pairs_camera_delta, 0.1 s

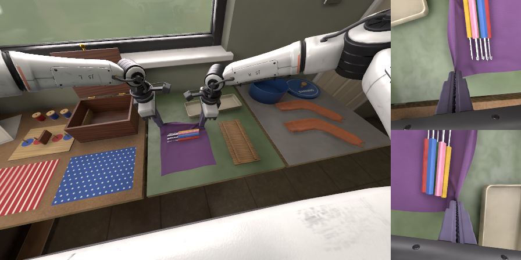R 30 -34 621, -13 49 86, -15 -87 47, 2. L -160 -30 589, 8 51 86, 18 84 -51, 2. Base. Head -10 52. Camera 496, 0 -62 -79

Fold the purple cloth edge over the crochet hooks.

R: position x=+2 y=+1 z=-5 rotation rx=+4.0 ry=-0.1 rz=+0.7 grip=+2 | L: position x=+1 y=+3 z=-7 rotation rx=+5.0 ry=-1.1 rz=+0.2 grip=-2 | head pan=-0.1 tilt=+0.0
